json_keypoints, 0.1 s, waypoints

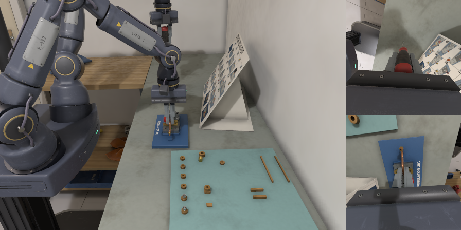R 455 10 918, 0 -1 -100, -100 2 0, 4. L 429 386 1102, 1 0 -100, 96 28 1, 29. Base. Camera 498 -761 1350, -4 88 -47, 100 2 -4
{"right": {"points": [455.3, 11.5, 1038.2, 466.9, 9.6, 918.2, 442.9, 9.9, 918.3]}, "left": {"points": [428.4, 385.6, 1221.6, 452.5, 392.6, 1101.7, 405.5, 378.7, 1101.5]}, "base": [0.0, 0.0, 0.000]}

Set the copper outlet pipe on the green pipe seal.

{"right": {"points": [456.3, 11.1, 1032.5, 465.9, 9.2, 912.5, 445.7, 9.5, 912.6]}, "left": {"points": [428.5, 384.7, 1222.1, 439.4, 387.8, 1102.1, 418.9, 381.8, 1102.0]}}
